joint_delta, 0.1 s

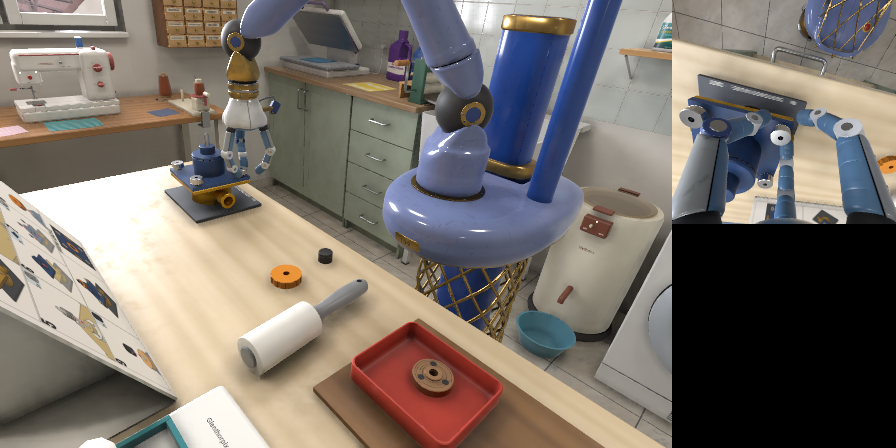R joints 37 26 -6 107 4 48 -120, 386 -296 85, 0 0 -100, 28 96 0, 37, tips 0 -25 146, 22 13 146, -23 18 147. Torso joints 560. Base. Camera 801 447 410, -60 -64 -48, -75 65 6

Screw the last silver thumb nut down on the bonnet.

R506505499490500503495486t500500500i500500500m502492498 B500500500
